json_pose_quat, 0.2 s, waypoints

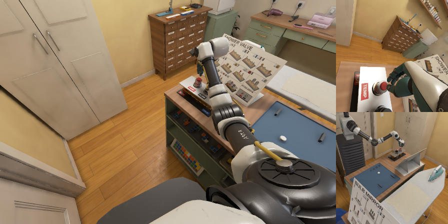R 601 -496 173, 0 0 -100, 94 -35 0, 3, tips 15 38 125, 23 56 126, 6 56 125, -10 40 66, -21 39 60. Base. Head -25 50. Camera 67 -38 642, 57 -27 -77, -42 -91 0
{"arm": {"position": [0.601, -0.496, 0.173], "rotation": [0.000, -0.821, -0.570, -0.001], "gripper": 0.003, "thumb": [0.015, 0.038, 0.125], "index": [0.023, 0.056, 0.126], "middle": [0.006, 0.056, 0.125], "ring": [-0.010, 0.040, 0.066], "little": [-0.021, 0.039, 0.060]}, "base": [0.000, 0.000, 0.000], "head": [-0.437, 0.873]}

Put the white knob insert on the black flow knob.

{"base": [-0.001, 0.000, -0.032], "head": [-0.435, 0.873]}
